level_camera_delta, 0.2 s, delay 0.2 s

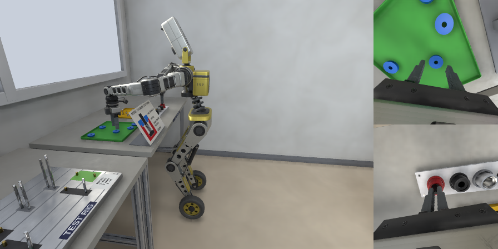R -211 386 1632, 0 100 0, -5 0 -100, 9. L -425 400 1080, 0 100 0, 60 0 -80, 52. Base. Camera 449, 0 34 94, 100 0 0

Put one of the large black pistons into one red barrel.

R500506501500500500497
